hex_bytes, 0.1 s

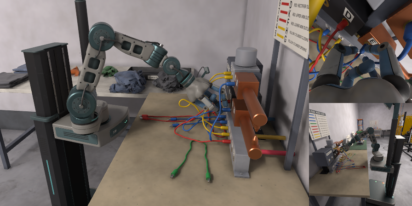R 253 437 995, 73 67 -13, -17 0 -99, 25, tips 0 -23 158, 28 0 157, 0 21 157, 23 0 98. Base. Camera 601, -1 38 93, 100 2 0

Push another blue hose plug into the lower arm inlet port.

800800800800800800D75800800800800800800800800800800800800800800800
